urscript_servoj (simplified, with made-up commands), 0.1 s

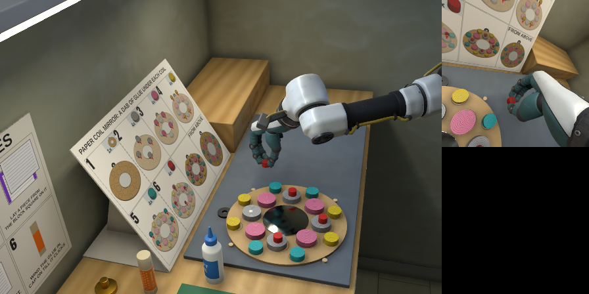R joints -9 40 97 5 -71 70, 375 -526 67, 0 0 -100, 53 -85 0, 10, tips 15 34 124, 24 60 125, 7 57 125, -10 42 56, -22 42 51. Torso joints 435. Base. Camera 553 383 684, -7 -85 -53, -99 12 -7
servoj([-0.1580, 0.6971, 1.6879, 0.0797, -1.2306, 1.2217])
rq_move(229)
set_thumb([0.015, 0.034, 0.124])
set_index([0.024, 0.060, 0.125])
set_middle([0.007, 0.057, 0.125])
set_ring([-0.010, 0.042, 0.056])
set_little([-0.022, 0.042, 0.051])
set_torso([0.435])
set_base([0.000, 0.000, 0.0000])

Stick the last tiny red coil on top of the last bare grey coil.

servoj([-0.0616, 0.5222, 1.7018, -0.0544, -1.3084, 1.1164])
rq_move(255)
set_thumb([0.016, 0.043, 0.121])
set_index([0.023, 0.054, 0.123])
set_middle([0.006, 0.053, 0.123])
set_ring([-0.011, 0.042, 0.056])
set_little([-0.021, 0.042, 0.051])
set_base([0.000, 0.000, -0.0002])
